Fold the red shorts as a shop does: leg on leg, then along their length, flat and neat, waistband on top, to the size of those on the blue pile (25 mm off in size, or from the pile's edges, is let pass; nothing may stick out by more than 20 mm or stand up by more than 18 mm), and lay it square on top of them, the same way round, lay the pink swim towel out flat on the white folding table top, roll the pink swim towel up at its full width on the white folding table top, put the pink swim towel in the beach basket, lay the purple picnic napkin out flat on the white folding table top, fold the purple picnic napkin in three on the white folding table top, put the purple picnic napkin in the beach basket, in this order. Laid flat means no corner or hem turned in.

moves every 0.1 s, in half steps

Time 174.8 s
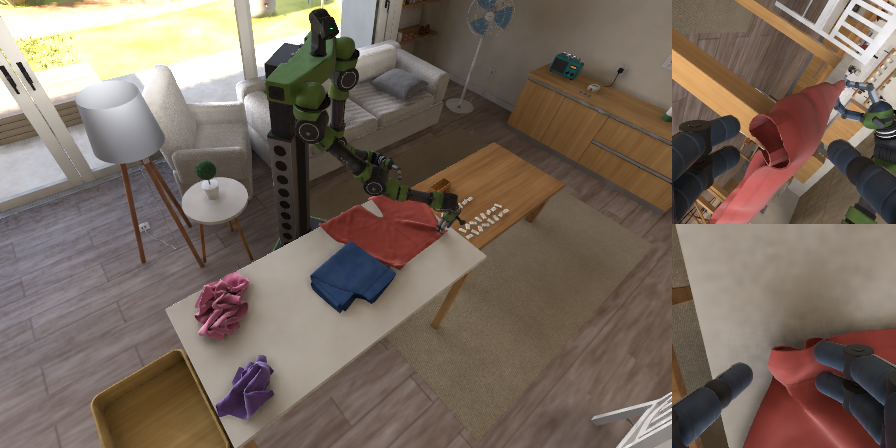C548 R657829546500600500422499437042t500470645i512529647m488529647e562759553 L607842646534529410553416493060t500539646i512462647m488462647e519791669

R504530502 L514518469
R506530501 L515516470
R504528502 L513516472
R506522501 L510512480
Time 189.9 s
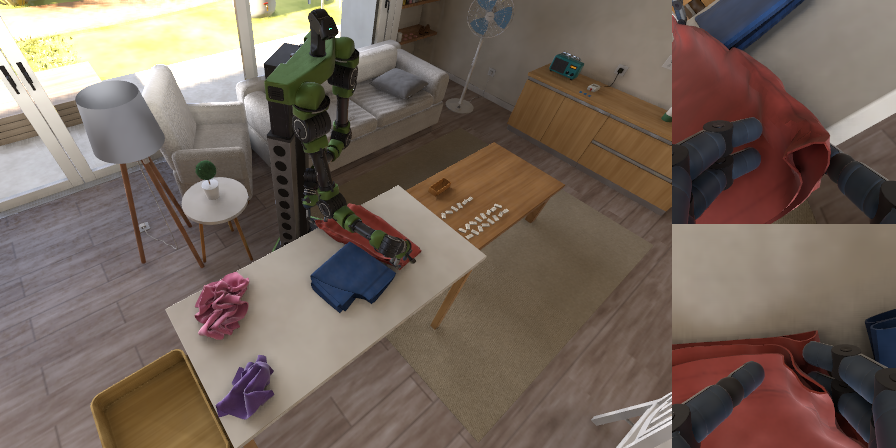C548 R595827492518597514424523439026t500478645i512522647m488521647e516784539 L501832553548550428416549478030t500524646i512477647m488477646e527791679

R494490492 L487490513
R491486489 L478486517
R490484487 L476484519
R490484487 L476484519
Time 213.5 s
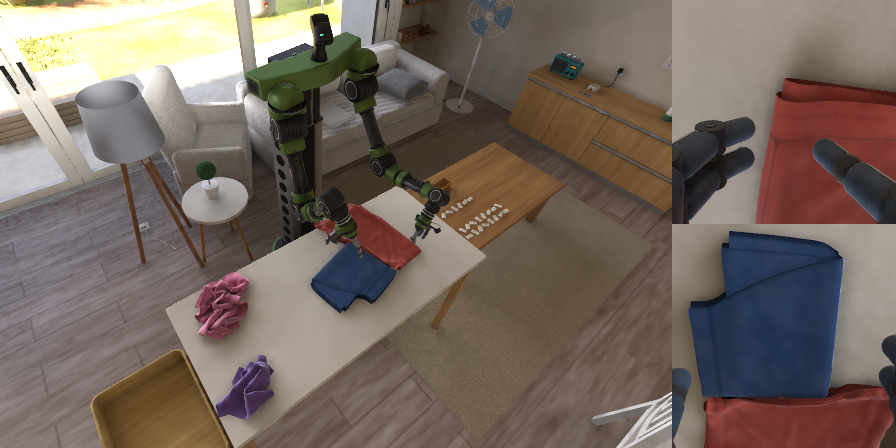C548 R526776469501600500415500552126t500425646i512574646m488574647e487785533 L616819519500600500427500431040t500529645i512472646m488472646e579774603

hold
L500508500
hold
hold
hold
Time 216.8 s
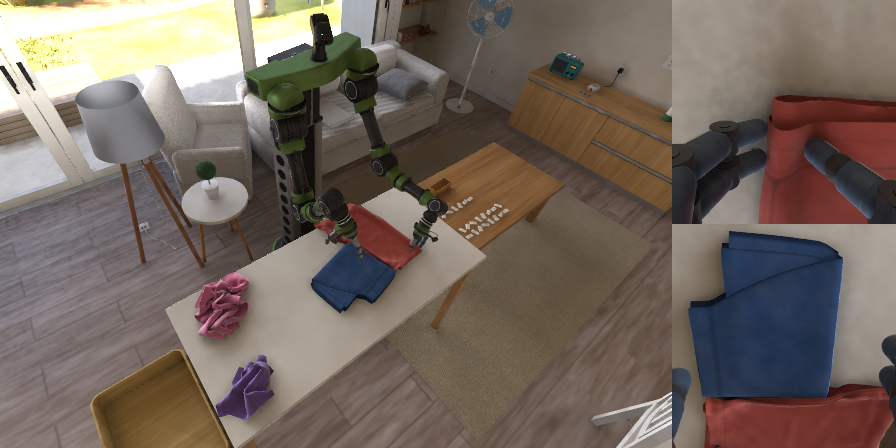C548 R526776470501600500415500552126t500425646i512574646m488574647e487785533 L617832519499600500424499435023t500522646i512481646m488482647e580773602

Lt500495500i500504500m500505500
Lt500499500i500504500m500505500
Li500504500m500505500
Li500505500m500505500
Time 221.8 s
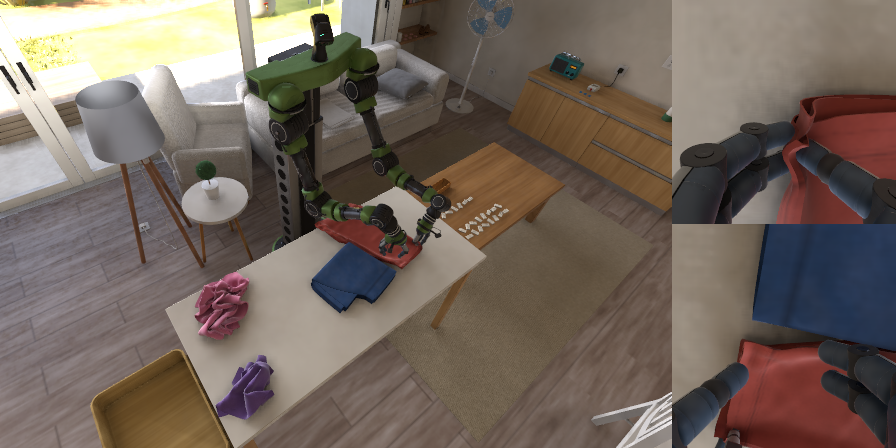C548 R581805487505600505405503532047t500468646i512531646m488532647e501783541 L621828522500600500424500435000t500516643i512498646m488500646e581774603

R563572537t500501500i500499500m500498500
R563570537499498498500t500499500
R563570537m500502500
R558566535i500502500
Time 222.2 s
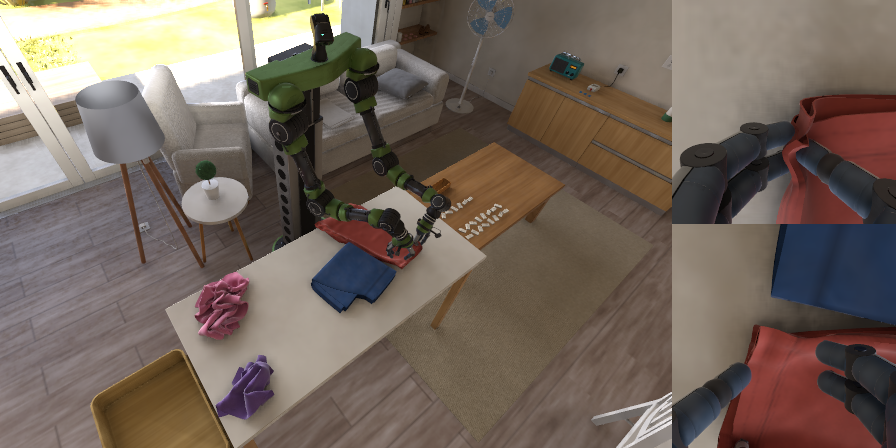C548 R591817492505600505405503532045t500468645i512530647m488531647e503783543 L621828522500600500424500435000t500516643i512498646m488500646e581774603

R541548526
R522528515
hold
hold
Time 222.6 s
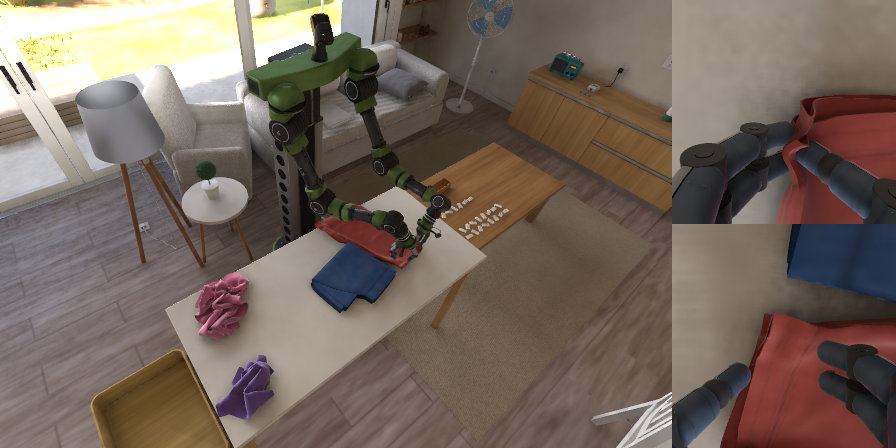C548 R595821494506600505405504532046t500468645i512531647m488531646e505782544 L621828522500600500424500435000t500516643i512498646m488500646e581774603

R501502504
hold
R502504503
R504512502
R506520501
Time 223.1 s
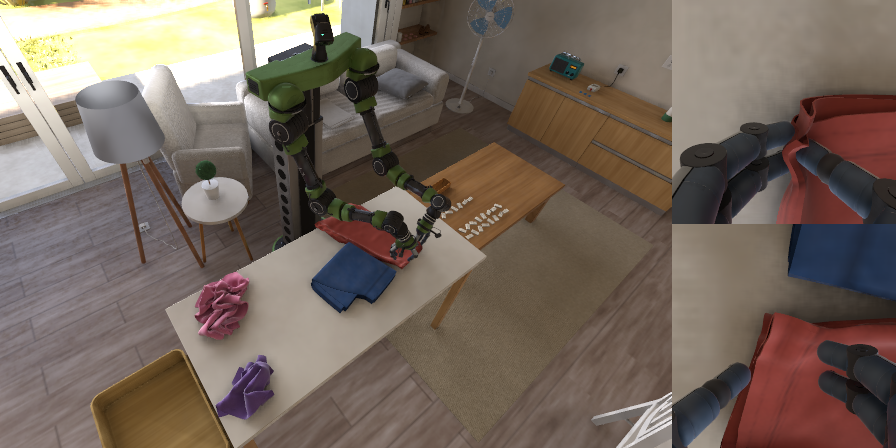C548 R596822494506600505405504532046t500468645i512531647m488531646e505782544 L621828522500600500424500435000t500516643i512498646m488500646e581774603

R508526501
R508528501
R510528503
R507528502
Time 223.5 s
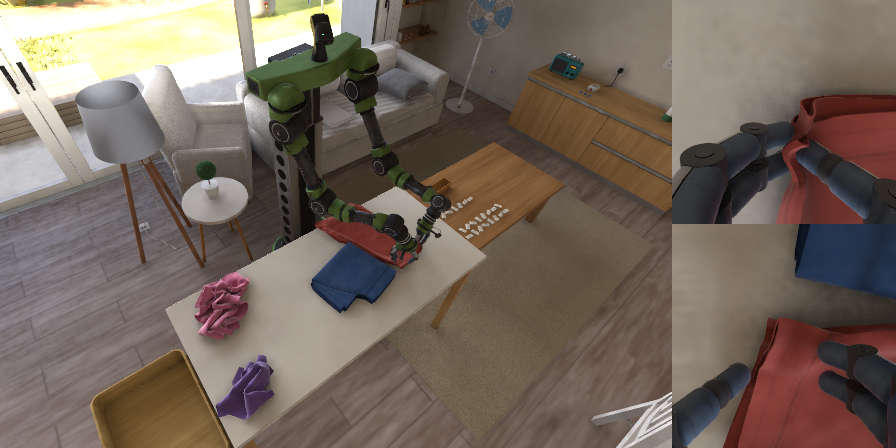C548 R597826494506600505405504532046t500468645i512531647m488531646e506782543 L621828522500600500424500435000t500516643i512498646m488500646e581774603

R505530503
R502530503
R501532502
R500526503
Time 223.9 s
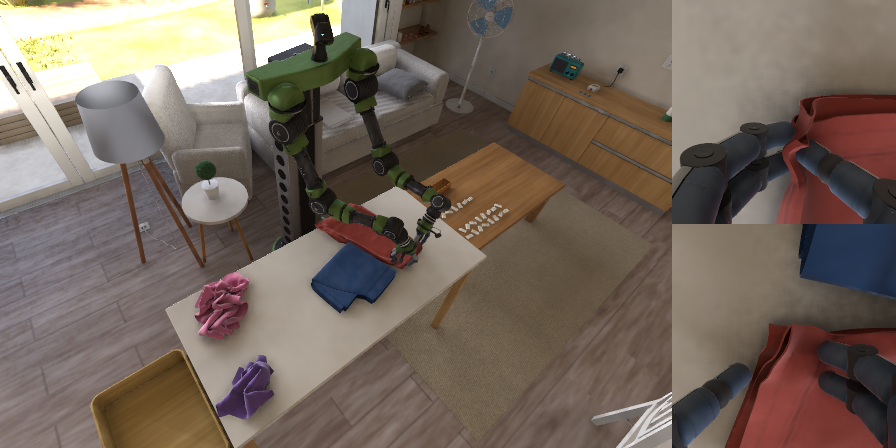C548 R597831494506600505405504532046t500468645i512531646m488531646e506782543 L621828522500600500424500435000t500516643i512498646m488500646e581774603

hold
R500512503
L501502502
Ri500500501
hold
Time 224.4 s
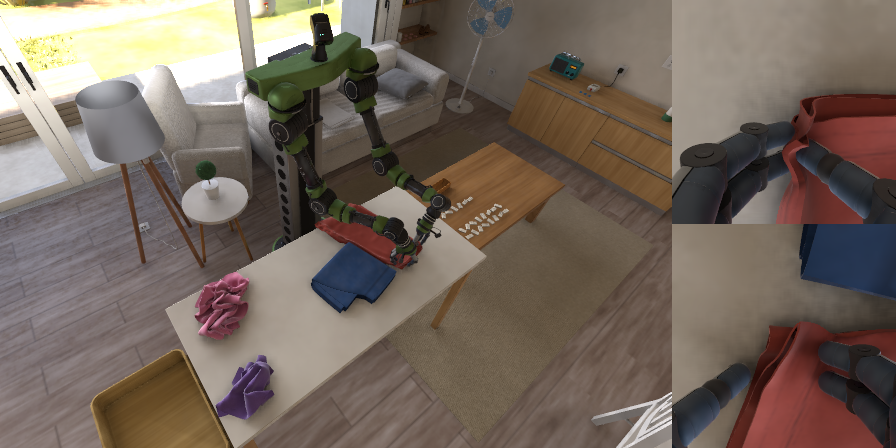C548 R598832494505600505405504532046t500468645i512531646m488531646e506782543 L621828522500600500424500435000t500516643i512498646m488500646e581773603

Rt500504500i500497501m500496500
Rt500505500i500496501
Rm500495500
Rt500505500i500496501m500495500
Rt500505500
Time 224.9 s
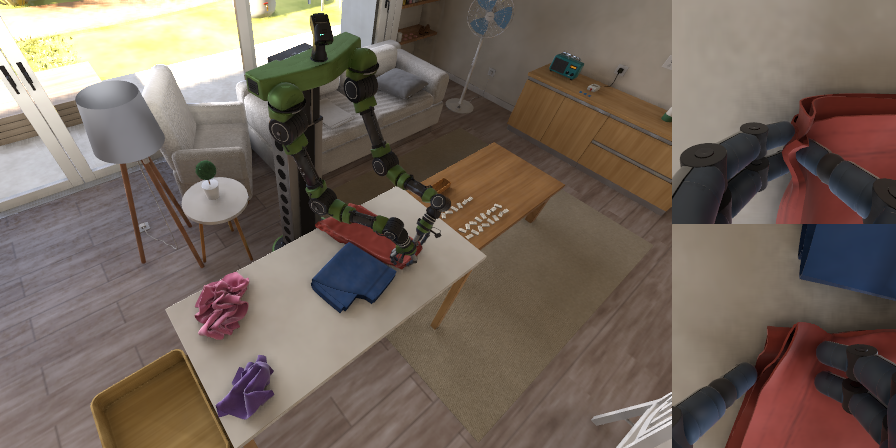C548 R597832494505600505405504532039t500473645i512530646m488528647e506782543 L621828522500600500424500435000t500516643i512498646m488500646e581773603

Ri500496501m500495500
Rt500505500i500501501m500495500
Rt500505500m500495500
Rm500494500
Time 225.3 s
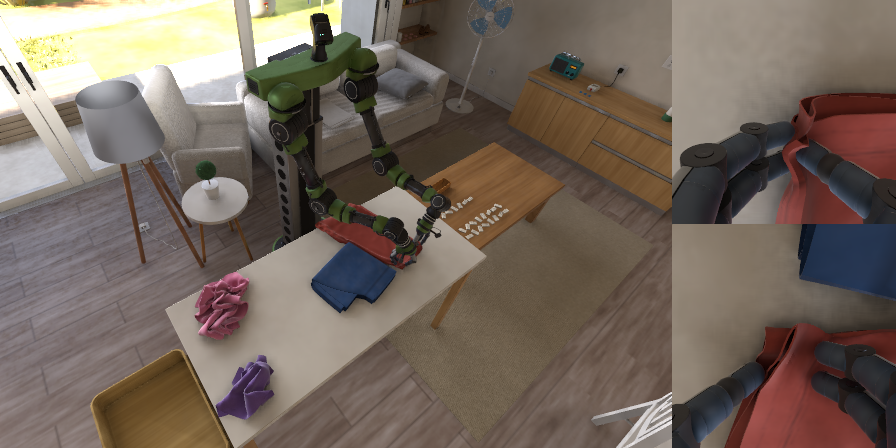C548 R597832494505600505405503532032t500479645i512529646m488526647e506782543 L621828522500600500424500435000t500516643i512498646m488500646e581773603

Rt500505500
Rt500505500m500493499
Rt500505500m500496499
Rt500505500m500498499
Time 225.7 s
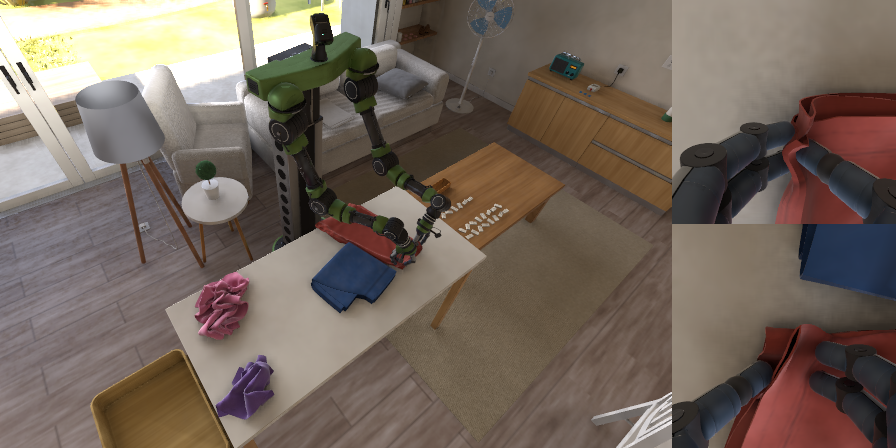C548 R597832494505600505405504532026t500484645i512529646m488525647e506782543 L621828522500600500424500435000t500516643i512498646m488500646e581773603

Rt500505500
Rt500505500
Rt500505500m500498500
Rt500505500m500499500
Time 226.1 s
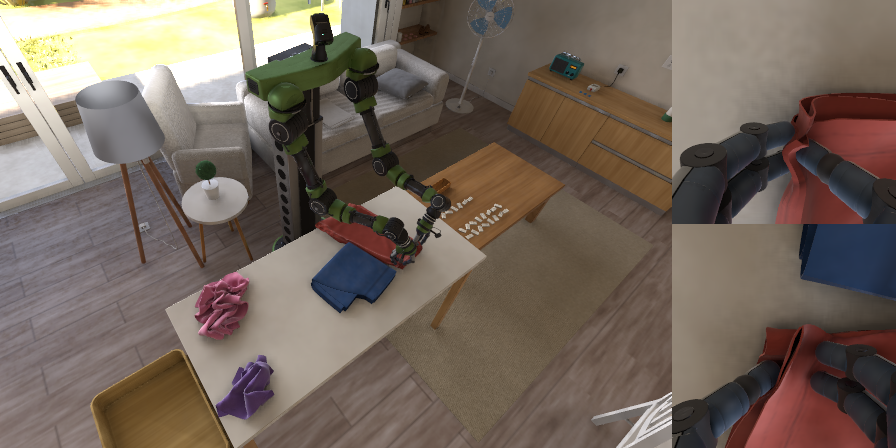C548 R597832494505600505405504532021t500490646i512530646m488525647e506782543 L621828522500600500424500435000t500516643i512498646m488500646e581773603

Rt500505500
Rt500505500
Rt500505500
hold
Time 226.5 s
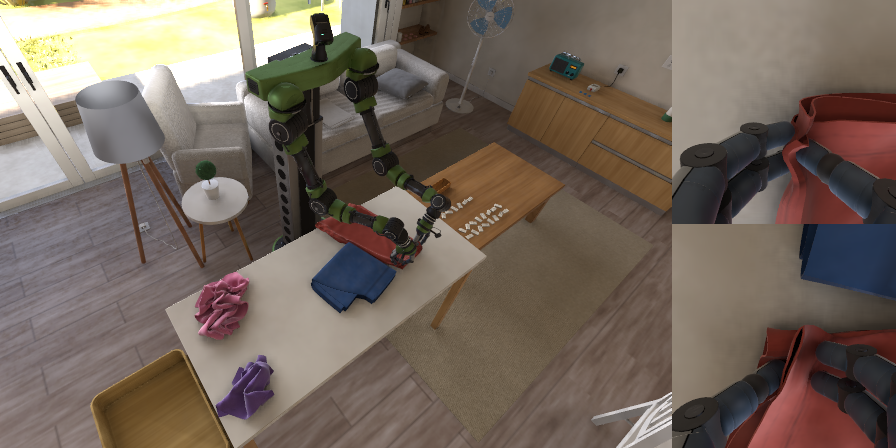C548 R598832494505600505405504532016t500495646i512530646m488526647e506782543 L621828522500600500424500435000t500516643i512498646m488500646e581773603

Rt500512494i500491499m500488497
Rt500522485i500480495m500478492
Rt500528478i500473491m500471488
Rt500521484i500477493
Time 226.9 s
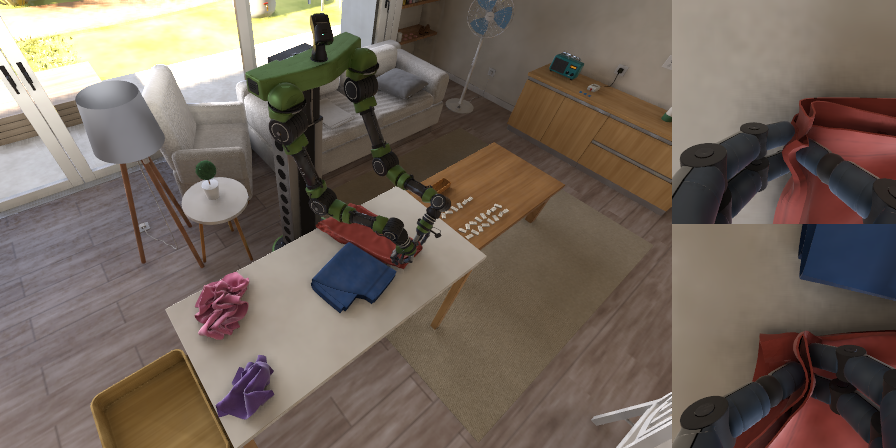C548 R597832494505600505405504532000t500506640i512521644m488518645e506782543 L621828522500600500424500435000t500516643i512499646m488500646e581773603

Rm500478491
hold
R500504503
R500494503t500519486 L500494503
R498482504 L498486504
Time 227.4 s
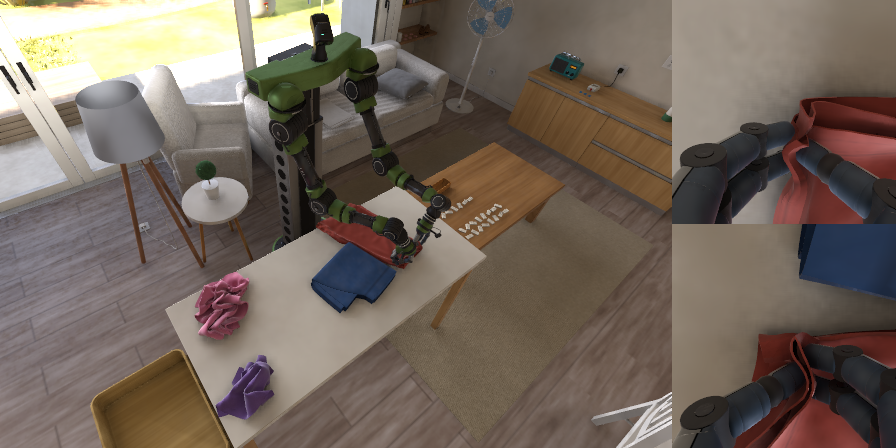C548 R597832494506600505405504532000t500506640i512520644m488518645e506782543 L621828522500600500424500435000t500516643i512499646m488500646e581773603

R499470506 L497478505
R498462507m500478491 L495474507
R496460508i500482494 L493470508
R495462509 L492470509
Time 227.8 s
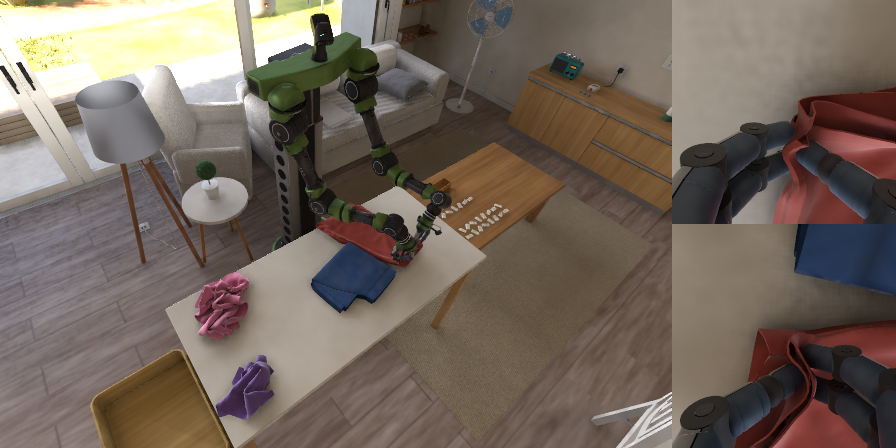C548 R597827495506600505405504532000t500506640i512520644m488517645e505782544 L620824522500600500424500435000t500516643i512498646m488500646e580774603

R493464511 L493468511
R493466511t500520486m500478491 L491468512
R493466511 L494466512
R493466511t500520485 L494466512
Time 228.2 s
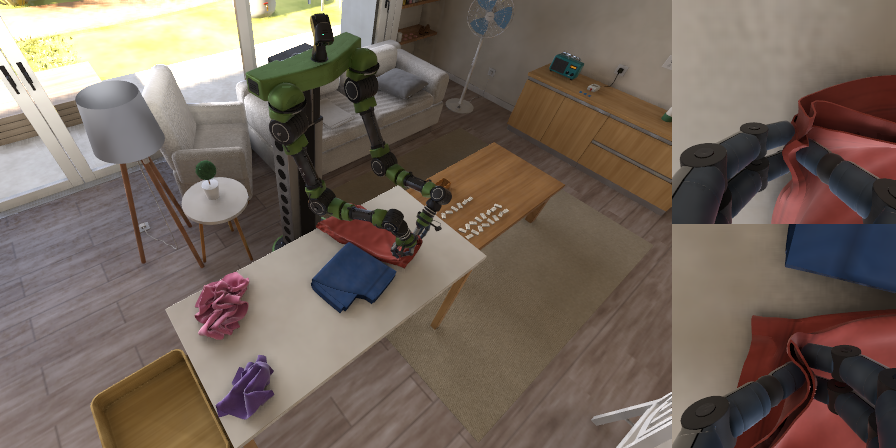C548 R596820496506600505405504532000t500506640i512519644m488517645e505783544 L618818524500600500424500435000t500516643i512498646m488500646e580775604

R493466511t500521485 L494466512
R494468512 L494468512
R495476509 L495476509
Ri500481493m500477490
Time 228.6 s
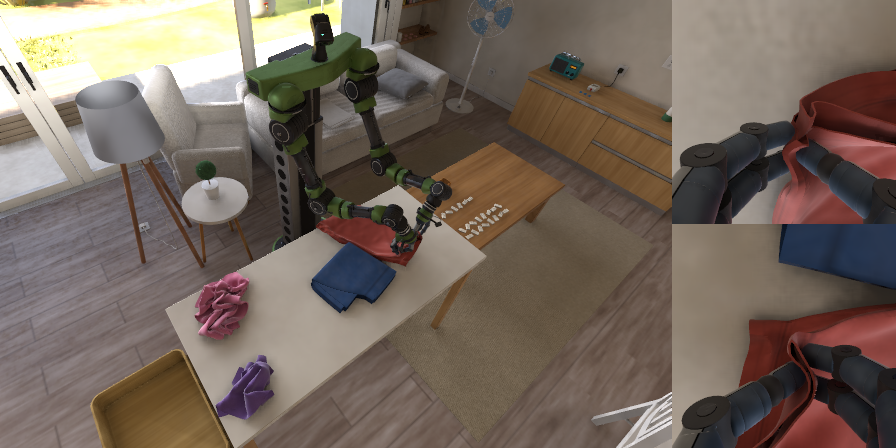C548 R594815497506600505405504532000t500506641i512520644m488517645e505783545 L617813525500600500424500435000t500516643i512498646m488500646e579775605

hold
hold
hold
R502510503 L504512499
R504520502 L508524497
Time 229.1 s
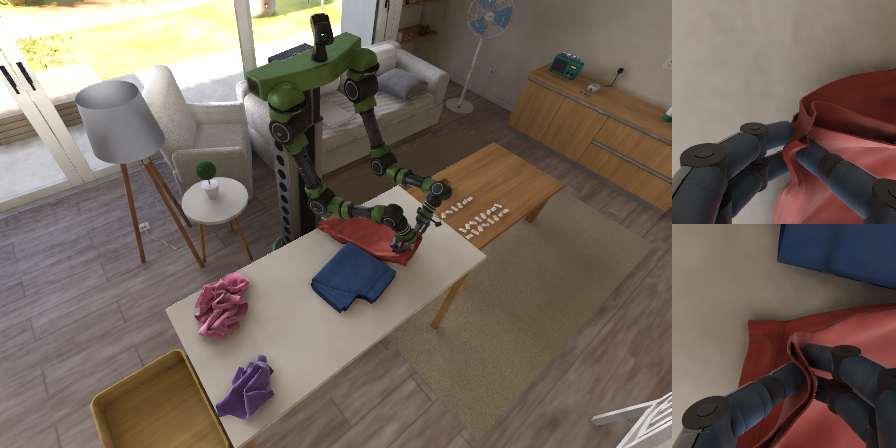C548 R594815497506600505405504532000t500506641i512519644m488517645e505783545 L617813525500600500424500435000t500516643i512498646m488500646e579775605

R504528502 L508534494
R504532502 L509536493
R503532500 L509536493
R503534500 L509536493
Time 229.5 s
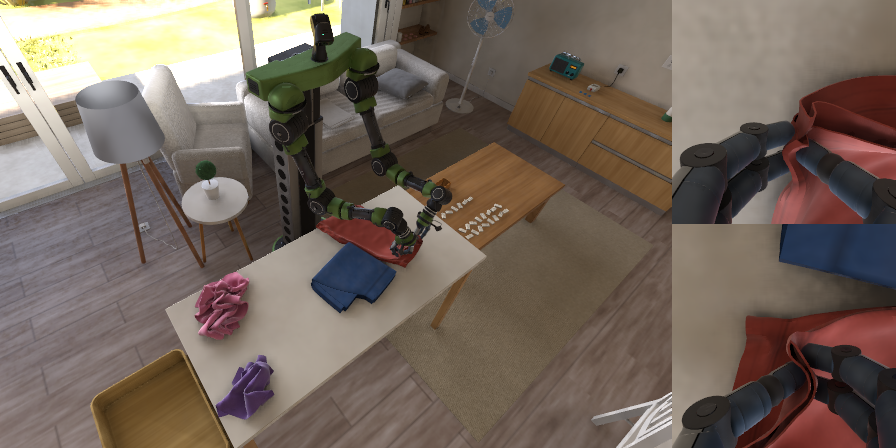C548 R595820497506600505405504532000t500506641i512519644m488517645e504783545 L619819523500600500424500435000t500516643i512498646m488500646e580775604

R506538498 L508538494
R506542495 L508538497
R508544494 L508540497
R508542494 L506538498
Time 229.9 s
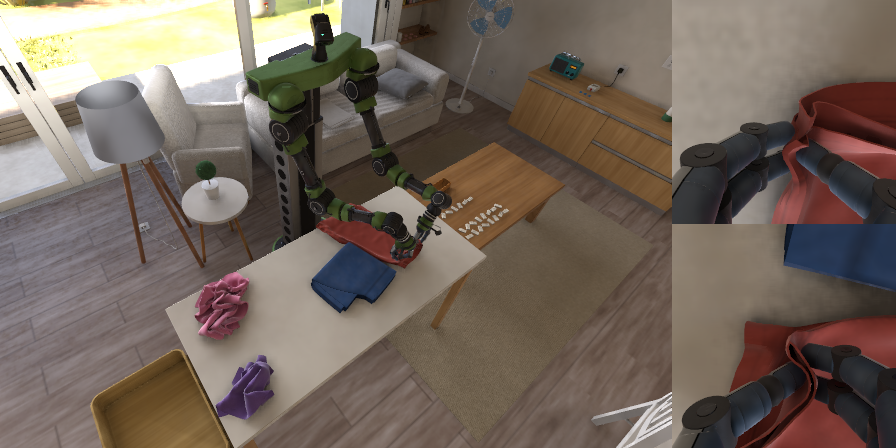C548 R596826496506600505405504532000t500506641i512519644m488517645e504783545 L620824522500600500424500435000t500516643i512498646m488500646e581774603

R505532496 L504528499
hold
hold
hold
hold
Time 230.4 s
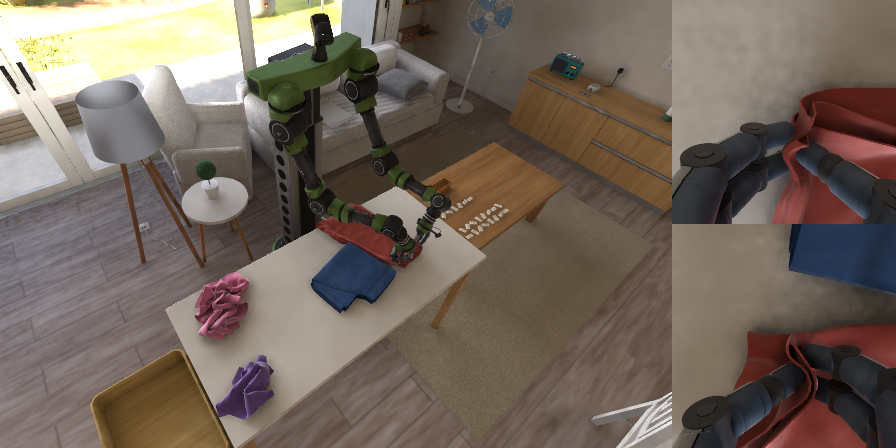C548 R596830496506600505405504532000t500506641i512519644m488517645e504783544 L620827522500600500424500435000t500516643i512499646m488500646e581774603

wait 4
R504500502t500516488i500484494m500480492
R510498500t500496499i500494499m500493497
R518494496t500472505i500507502m500508501
R519488495t500463505i500512502m500514501
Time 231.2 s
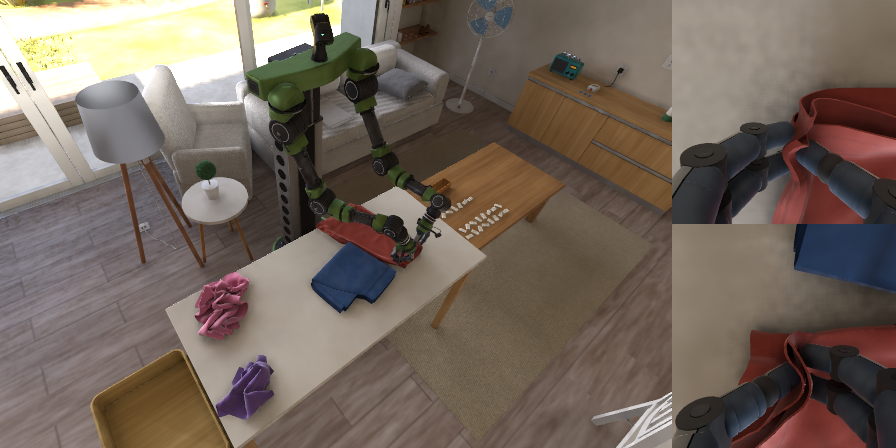C548 R597829495506600505405504532001t500500641i512518645m488516645e505782544 L620827522500600500424500435000t500516643i512498646m488500646e581774603

R516482495t500463504i500514502m500517502
R508476497t500481501i500508501m500510501
R500464497t500494499
R494456499t500501500
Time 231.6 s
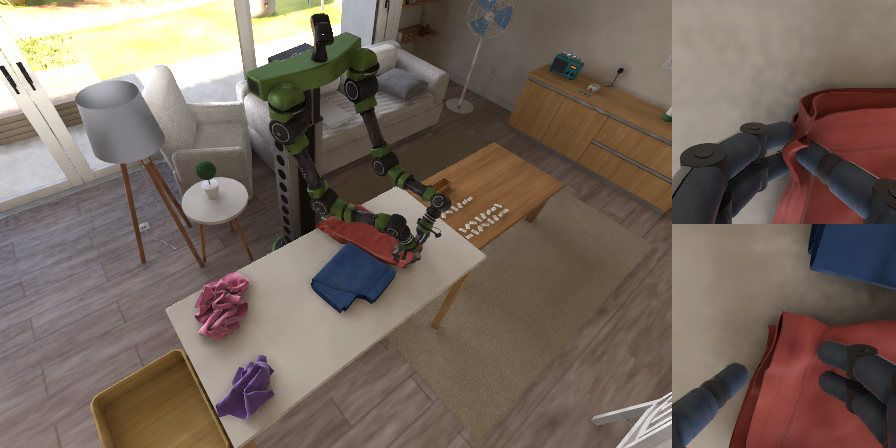C548 R599826494506600505405504532047t500466645i512531647m488531647e507781543 L620827522500600500424500435000t500516643i512498646m488500646e581774603

R493464501
hold
hold
R500500503
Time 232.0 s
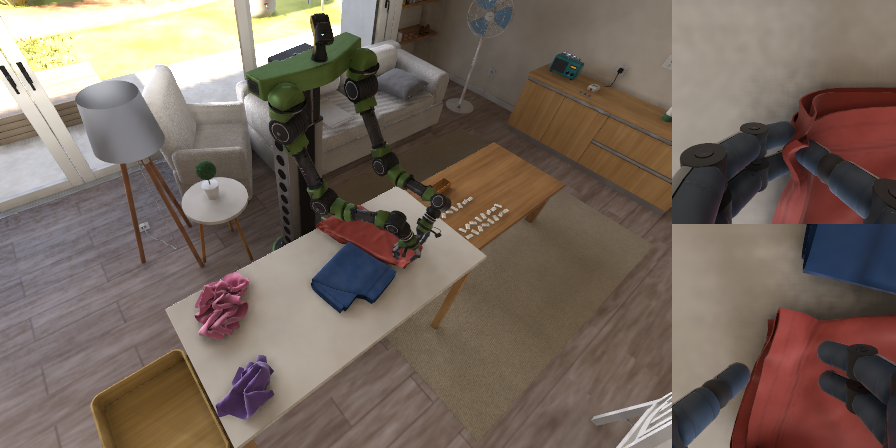C548 R598821494506600505405504532046t500468646i512531647m488531647e507781543 L620827522500600500424500435000t500516643i512498646m488500646e581774603

hold
hold
R504510505499498508500t500503500i500498500m500498500
R509520505500498516500t500511498i500492499m500492499
R513526507500498520500t500504499i500497499m500497499
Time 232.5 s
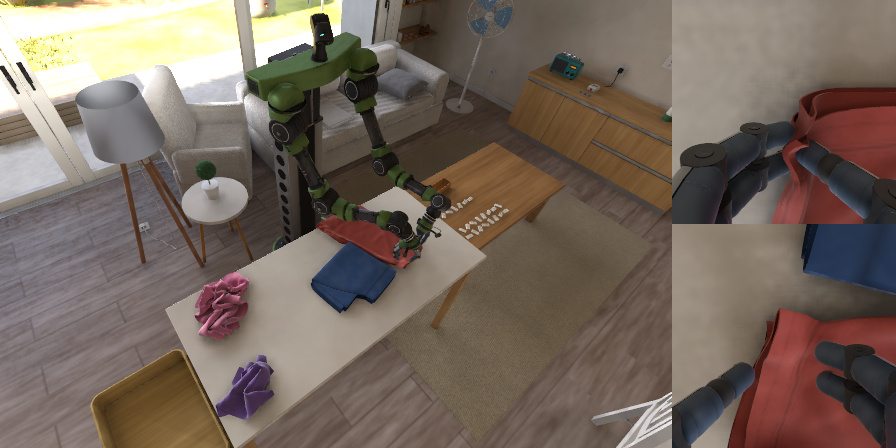C548 R599823494501600505405500531037t500473645i512527646m488528646e509780542 L620827522500600500424500435000t500516643i512498646m488500646e581774603

R515528509500498523500t500512497i500490498m500490498
R515528509499498521500t500496501i500502501m500501501
R513528507499496521500i500502501m500502501
R508530507
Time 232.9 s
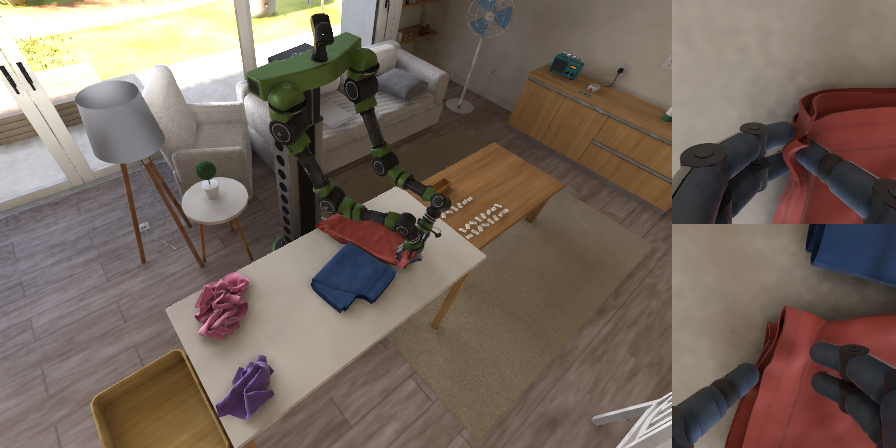C548 R601827495489599505405488529037t500473645i512527647m488526647e515777541 L620827522500600500424500435000t500516643i512498646m488500646e581774603

R505530503
R502534503500500503500i500501500
R501532502
R501524502
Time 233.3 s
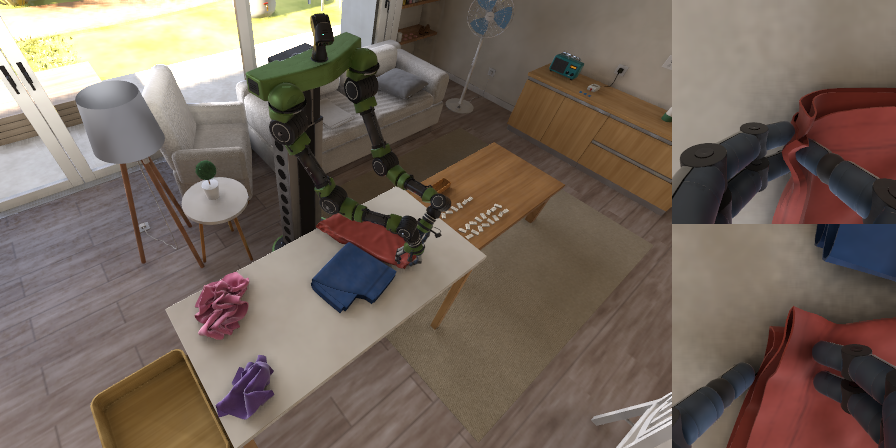C548 R601832495487599505405486529039t500471645i512528647m488528647e517775540 L620827522500600500424500435000t500516643i512498646m488500646e581774603

hold
hold
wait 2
R497510502t500502501i500496500m500496500
R495510504t500503501i500495500m500495500
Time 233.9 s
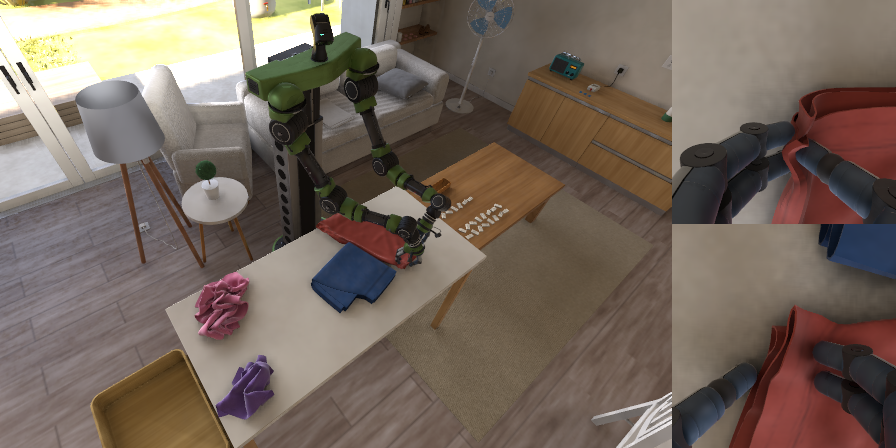C548 R602832495488599504405487529038t500473645i512528647m488528647e517775540 L620827522500600500424500435000t500516643i512498646m488500646e581773603

R494510505t500504501m500495500
Rt500505500i500495500m500495500
R492512506t500505500i500495500m500495500
R492512506t500505500i500494500m500495500
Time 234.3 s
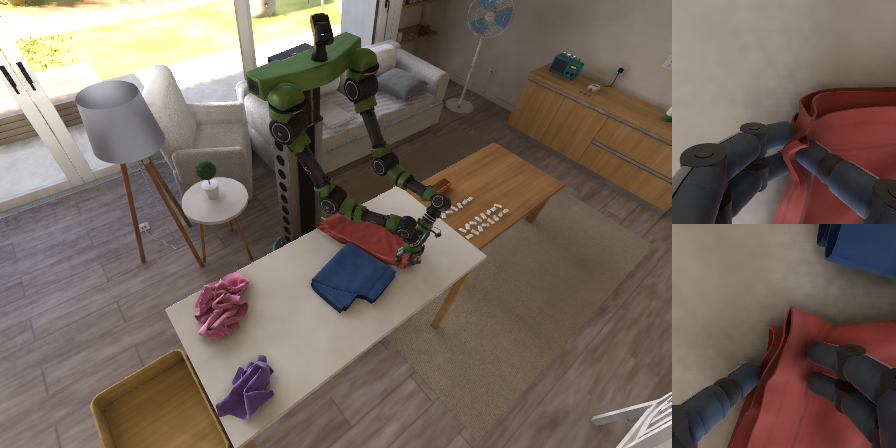C548 R601832495488599504405487529030t500476645i512524647m488523647e517776540 L620827522500600500424500435000t500516643i512498646m488500646e581773603

Rt500505500i500494500m500494500
R494512505t500505500i500494500m500494500
Rt500505500i500494499m500494499
Rt500505500i500493499m500493499
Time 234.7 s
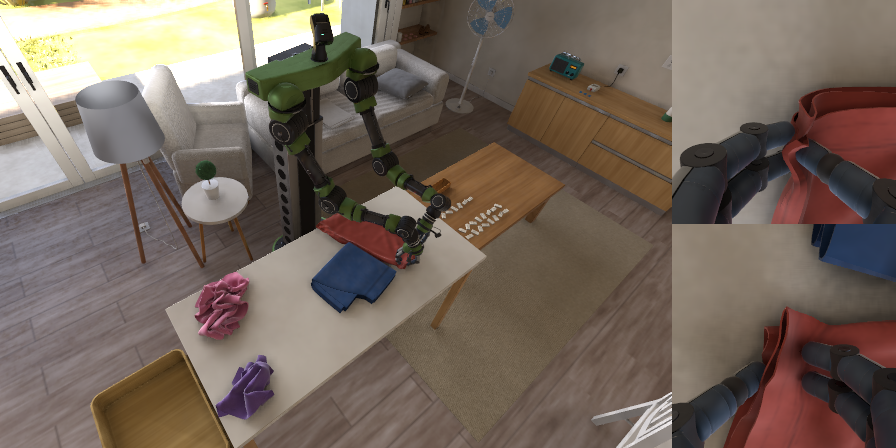C548 R600832495487599504405487529021t500481645i512520647m488519647e517776540 L620827522500600500424500435000t500516643i512498646m488500646e581773603

R497512502t500505500m500493499
Rt500505500
Rt500505500i500499500m500499500
R500512503t500505500
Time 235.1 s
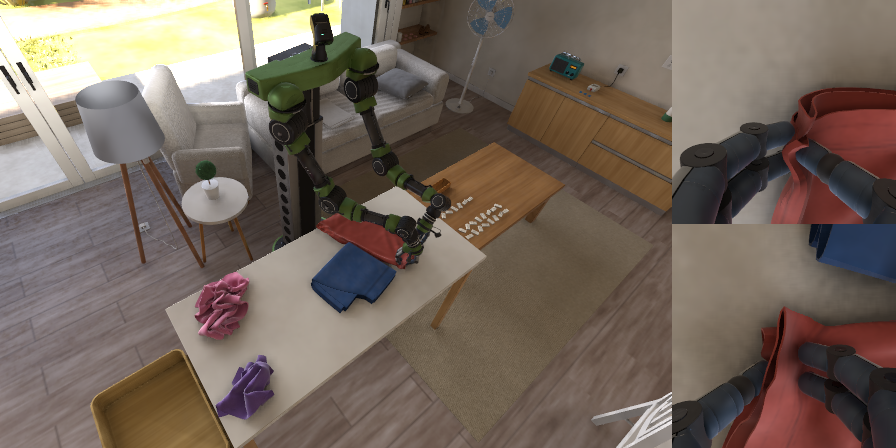C548 R600832495487599504405486529015t500486646i512518647m488517647e517776540 L620827522500600500424500435000t500516643i512498646m488500646e581773603

Rt500505500
Rt500506500
Rt500506499m500498499 L501502502
Rt500506499
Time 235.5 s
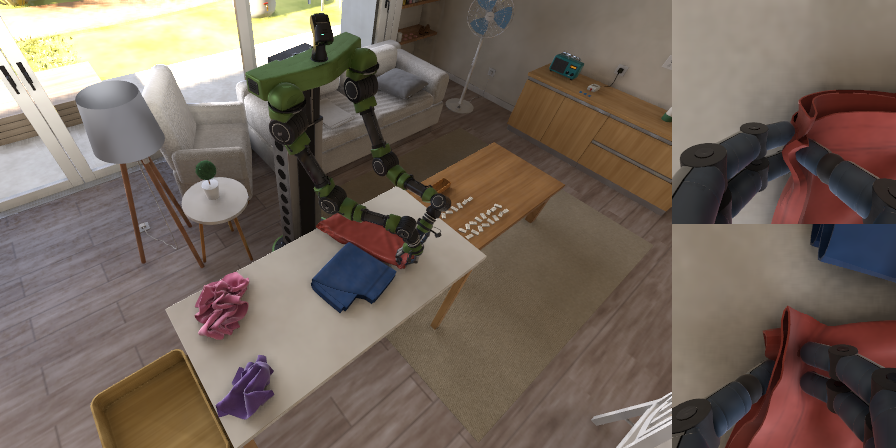C548 R600832495487599505405486529011t500490646i512520647m488518647e517776540 L620827522500600500424500435000t500516643i512498646m488500646e581773603

Rt500506499
Rt500506500i500499500m500499500
hold
Rt500506497i500494498m500495498
